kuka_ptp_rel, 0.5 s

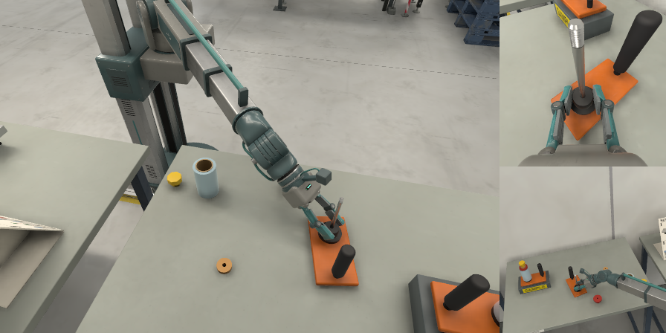R joints 49 85 135 151 32 -36 140, 700 -649 44, 73 -37 -57, -45 -89 0, 35. Torso joints 599. Camera 603 -1052 644, -16 66 -73, 97 22 0

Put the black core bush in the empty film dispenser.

PTP_REL {A1 0.00, A2 -0.11, A3 0.1, A4 0.1, A5 0.08, A6 0.11, A7 -0.11}
GRIP(53.1)
